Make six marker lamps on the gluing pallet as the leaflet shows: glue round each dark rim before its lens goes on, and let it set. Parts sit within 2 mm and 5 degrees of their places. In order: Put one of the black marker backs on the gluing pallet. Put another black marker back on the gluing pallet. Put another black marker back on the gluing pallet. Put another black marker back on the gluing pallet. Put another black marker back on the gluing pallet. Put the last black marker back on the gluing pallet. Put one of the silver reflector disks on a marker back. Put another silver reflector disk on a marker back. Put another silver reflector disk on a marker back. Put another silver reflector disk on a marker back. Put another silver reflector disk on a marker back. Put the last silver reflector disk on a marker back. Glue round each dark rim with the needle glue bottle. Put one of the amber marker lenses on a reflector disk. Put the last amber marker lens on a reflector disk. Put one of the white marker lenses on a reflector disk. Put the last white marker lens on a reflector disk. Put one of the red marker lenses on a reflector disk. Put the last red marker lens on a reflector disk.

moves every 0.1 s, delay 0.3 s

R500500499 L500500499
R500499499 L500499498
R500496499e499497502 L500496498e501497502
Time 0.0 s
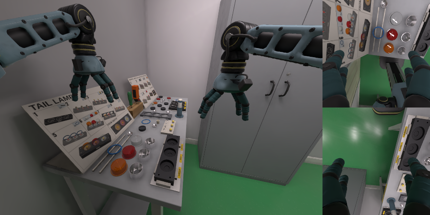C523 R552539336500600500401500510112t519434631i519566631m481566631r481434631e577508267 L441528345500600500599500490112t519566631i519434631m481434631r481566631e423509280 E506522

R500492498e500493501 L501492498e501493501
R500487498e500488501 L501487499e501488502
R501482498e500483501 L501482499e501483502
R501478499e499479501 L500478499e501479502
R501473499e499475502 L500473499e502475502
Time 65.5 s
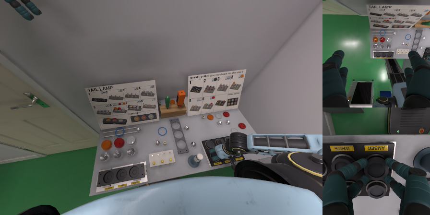C554 R580667288500600500402500482030t518477631i519523631m481522631r481479631e625555262 L410517329500600500598500518112t519566631i519434631m481434631r481566631e412499261 E490554

hold
hold
hold
R500501499500499500500t500502500i500497499m500497499r500503499
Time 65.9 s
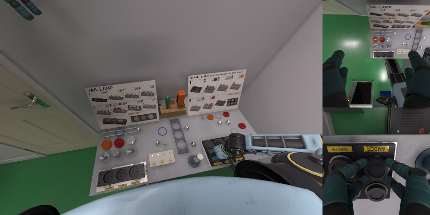C554 R580668288500600500402500483030t518477631i519523631m481522631r481478631e625556264 L411517328500600500598500518112t519566631i519434631m481434631r481566631e412499261 E490554

R500501499500498500500t500501500i500499500m500499500r500501500
R500500499500497500500t500499500i500501500m500501500r500499500
R500499499500496500500t500497500i500504500m500503500r500497500
R500498499500496500500t500495500i500505500m500505500r500495500
R499495499500495500500
R499489501500492500500m500504500r500495500
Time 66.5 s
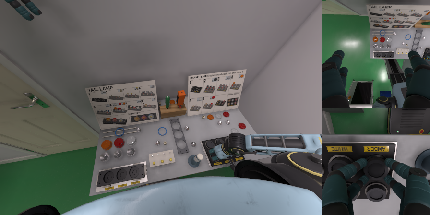C554 R580668288500600500402500481031t518476631i519523631m481523631r481478631e625556264 L410517329500600500598500518112t519566631i519434631m481434631r481566631e412499261 E490554

R498483505500487500500i500502500
R495482513500479500500
R491484522501470500500
R486488529500464500500
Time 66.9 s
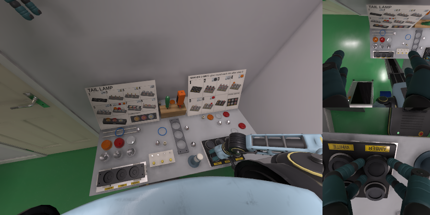C554 R580667288500600500403500476040t518472631i519528631m481527631r481473631e625555263 L410517328500600500598500518112t519566631i519434631m481434631r481566631e412499261 E490554

R483492531500460500500
R479495530500459500500
R476497527500458500500
R472499523501458500500
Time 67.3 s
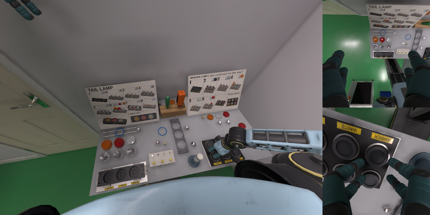C554 R578662294500600500413500451041t518471631i519529631m481529631r481471631e625555264 L410517329500600500598500518112t519566631i519434631m481434631r481566631e412499261 E490554

R469500519501458500500e487518528
R466502514501459500500e486517529
R463504510500459500500e483518531
R463507506500459500500e482519529
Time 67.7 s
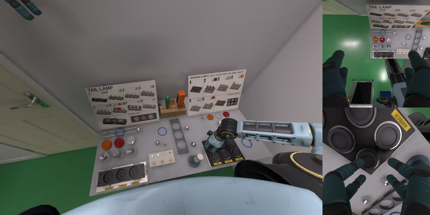C554 R571661302500600499442499419041t518471631i519529631m481529631r481471631e622560270 L411517328500600500598500518112t519566631i519434631m481434631r481566631e412499261 E490554

R464510502500461500500e481518528
R471513500501466501500
R479515499501473501500
R488512498501482500500
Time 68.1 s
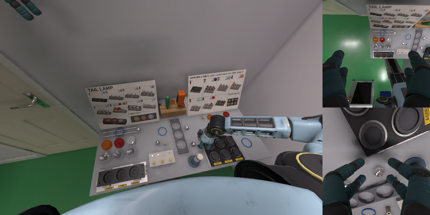C554 R561663306500600499482500402041t518471631i519529631m481529631r481471631e618565279 L411517328500600500598500518112t519566631i519434631m481434631r481566631e412499261 E490554

hold
hold
hold
hold
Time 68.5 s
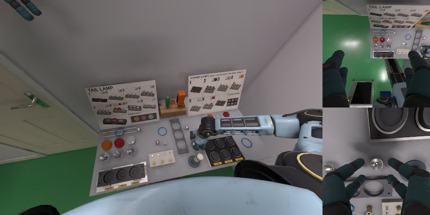C554 R553667306500600500514500401041t518471631i519529631m481529631r481471631e613570284 L411517328500600500598500518112t519566631i519434631m481434631r481566631e412499261 E490554

R499506498t500505500i500496500m500495500r500505500
R499513498
R499518498m500495500r500505500
R500519499t500505500i500496500m500495500r500505500
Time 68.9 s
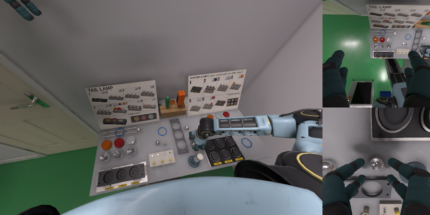C554 R553668307500600500518500402041t518471631i519529631m481529631r481471631e613570285 L411517328500600500598500518112t519566631i519434631m481434631r481566631e412499261 E490554

R499516498t500505500i500496500m500495500r500505500
R500512499i500496500m500495500r500505500
Rt500505500i500496500m500495500r500505500
R500503499t500505500i500496500m500495500r500505500
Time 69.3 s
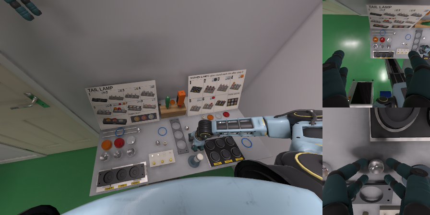C554 R552673306500600500518500402031t518478631i519524631m481523631r481477631e611573286 L411517328500600500598500518112t519566631i519434631m481434631r481566631e412499261 E490554

Ri500496500m500495500r500505500
Rt500505500i500496500m500495500r500505500
Rt500505500i500496500m500495500r500505500
Ri500496500m500495500r500505500
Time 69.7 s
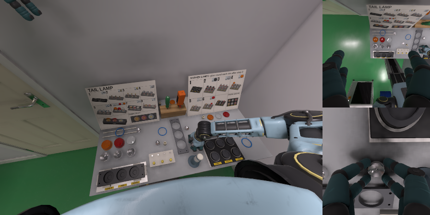C554 R552675306500600500518500402020t518484631i519520631m481518631r481482631e610574287 L411517328500600500598500518112t519566631i519434631m481434631r481566631e412499261 E490554

Rt500504500i500499500m500495500r500505500
Rt500502499i500498499m500497499r500502499
Rt500503499i500497499m500496498r500503499
Ri500496499m500496498
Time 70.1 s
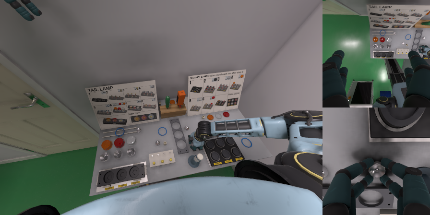C554 R552675306500600500518500402012t518488631i519516631m481514631r481487631e610574287 L411517328500600500598500518112t519566631i519434631m481434631r481566631e412499261 E490554

Rt500502499r500502499
hold
hold
hold
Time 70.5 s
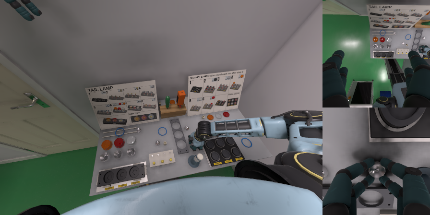C554 R552675306500600500518500402009t518490631i519515630m481513630r481489631e610574287 L411517328500600500598500518112t519566631i519434631m481434631r481566631e412499261 E490554

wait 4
R500499499
R501495499
R502485498
R507473497
R520465492
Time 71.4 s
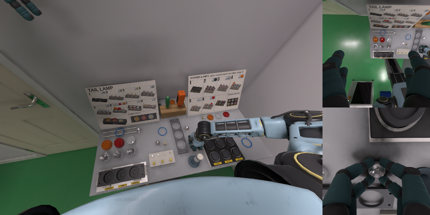C554 R552675306500600500518500402008t519490630i519513630m481512630r481489630e610574287 L411517328500600500598500518112t519566631i519434631m481434631r481566631e412499261 E490554

R536463486
R551469480
R561476477499500500500
R566485475i500500499r500502499
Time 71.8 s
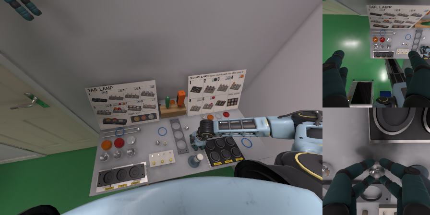C554 R554669305500600500518500402008t519490630i519513630m481512630r481489630e614571284 L411517328500600500598500518112t519566631i519434631m481434631r481566631e412499261 E490554

R568491474
R568496474
R565500476e508471456
R554506479
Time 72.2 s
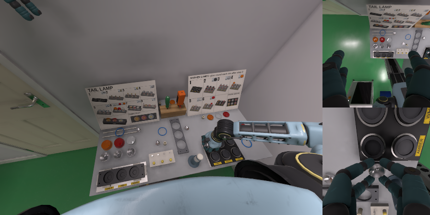C554 R571661300500600500518500402008t519490630i519514630m481512630r481489630e623559269 L411517328500600500598500518112t519566631i519434631m481434631r481566631e412499261 E490554

R540509485
R523509490
R512505495
hold
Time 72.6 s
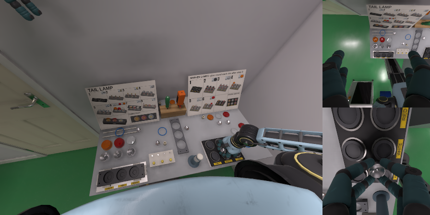C554 R591661293500600500518500402009t519490630i519514630m481512630r481489630e626549255 L410517329500600500598500518112t519566631i519434631m481434631r481566631e412499261 E490554

hold
hold
hold
R499503499
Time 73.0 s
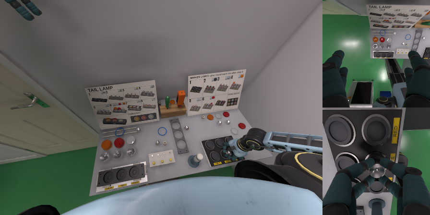C554 R597663291500600500518500402009t519490630i519514629m481512630r481490630e626548253 L410517329500600500598500518112t519566631i519434631m481434631r481566631e412499261 E490554

R498506500
R498508500
R499507500
R500506500
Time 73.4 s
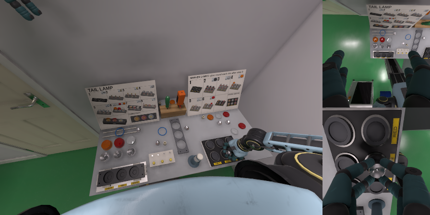C554 R597663291500600500518500402009t519490630i519514629m481512630r481490630e626548253 L410517329500600500598500518112t519566631i519434631m481434631r481566631e412499261 E490554

R499505499
R499504499
hold
hold
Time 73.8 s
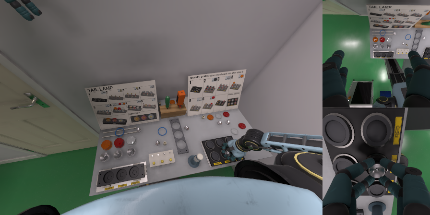C554 R597666291500600500518500402009t519490630i519514629m481512630r481490630e626549255 L410517329500600500598500518112t519566631i519434631m481434631r481566631e412499261 E490554

hold
Ri501499500m501499500r501503499
hold
Ri501499500m501499500r500502499
Rr500501500
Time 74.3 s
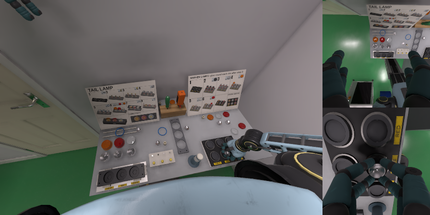C554 R597666291500600500518500402008t519490630i519514630m481512630r481490630e626550256 L410517329500600500598500518112t519566631i519434631m481434631r481566631e412499261 E490554

Rt500499500i500501500m500501500r500498500
Rt500496500i500503500m500503500r500496500
Rt500494500i500506500m500506500r500494500
Rt500486501i500512501m500512501r500488501
Rt500485501i500514501m500514501r500486501
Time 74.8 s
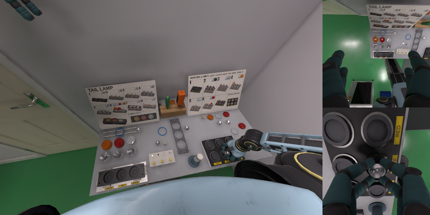C554 R597666291500600500518500402009t519490630i519515630m481512630r481489630e626550256 L410517329500600500598500518112t519566631i519434631m481434631r481566631e412499261 E490554

Rt500485501i500514501m500513501r500486501
R500498499500501500500t500496501i500502501m500505501r500494501
R501489502500502500500t500502501i500496501m500499501r500500501
R502480508500503500500
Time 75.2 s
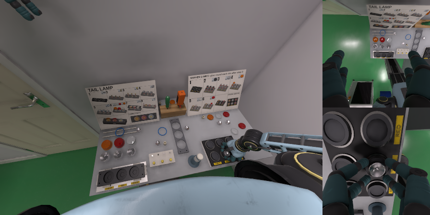C554 R596667291500600500518500402033t519477630i519526630m481523630r481479630e626550256 L410517329500600500598500518112t519566631i519434631m481434631r481566631e412499261 E490554

R505477525501506500500
R507479541500508500500i500498500
R510485556500510500500
R511490563500511500500
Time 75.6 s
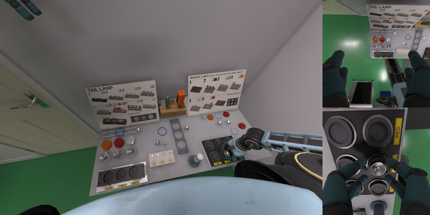C554 R597663292500600500516500401032t519476631i519525631m481524631r481476631e626549255 L411517328500600500598500518112t519566631i519434631m481434631r481566631e412499261 E490554

R512495567500511500500
R512498567501511500500
R512501567501511500500
R512505566501511500500
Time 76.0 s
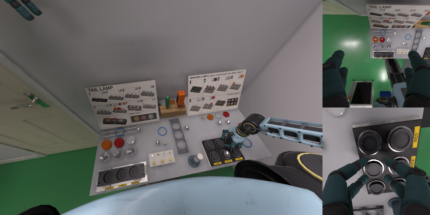C554 R600659309500600499505499400031t519477631i519524631m481523631r481477631e626551258 L410517329500600500598500518112t519566631i519434631m481434631r481566631e412499261 E490554

R511510564501511500500
R511516560501511499500
R508520547501510499500
R505522532501508499500
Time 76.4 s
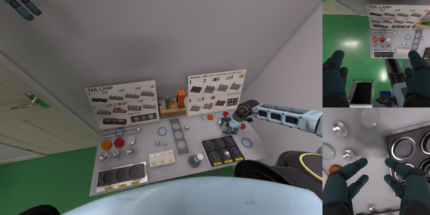C554 R604660329499600499494499400031t519477631i519524631m481523631r481477631e623557270 L411517328500600500598500518112t519566631i519434631m481434631r481566631e412499261 E490554

R503517517
hold
hold
hold
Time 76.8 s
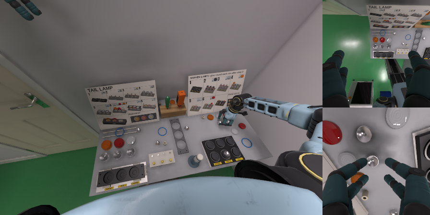C554 R607666343499600499484499401031t519477631i519524631m481523631r481476631e616565281 L411517328500600500598500518112t519566631i519434631m481434631r481566631e412499260 E490554

hold
R499500499
R499501499t500506500i500494500m500494500r500506500
R499506499
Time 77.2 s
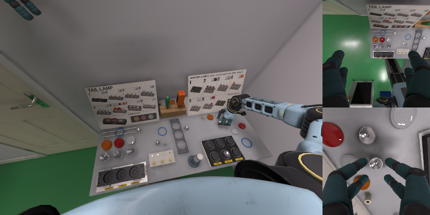C554 R607668345499600500483500402031t519477631i519524631m481523631r481476631e615567284 L411517328500600500598500518112t519566631i519434631m481434631r481566631e411499261 E490554

R499512499t500506500i500494500m500494500e494506507
R499517499t500506500i500494500m500494500r500506500e492507509
R499518499t500506500i500494500m500494500r500506500
R499516499t500506500i500494500m500494500r500506500
